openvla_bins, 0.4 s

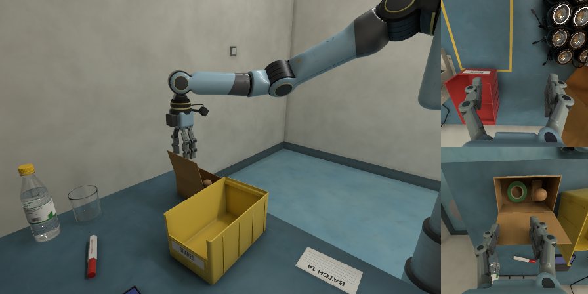R -124 23 809, -1 95 33, 71 24 -66, 56. L 403 242 64, 2 93 36, 70 24 -67, 104. Camera 473, -2 -93 -36

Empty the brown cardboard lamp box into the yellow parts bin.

143 127 133 130 94 112 103 128 128 128 128 128 128 255
